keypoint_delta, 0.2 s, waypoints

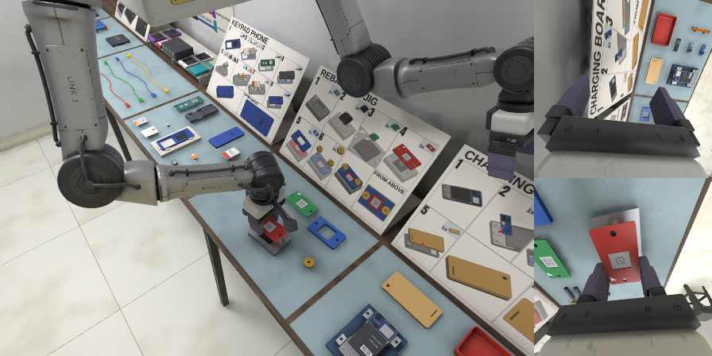R -6 686 498, 0 100 0, -69 0 -72, 47. L 455 418 443, 23 93 -29, -79 0 -62, 94. Base. Camera 747, 0 73 69, 100 0 0

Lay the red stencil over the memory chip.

R499506500497500497503500503 L500500500 B500500500
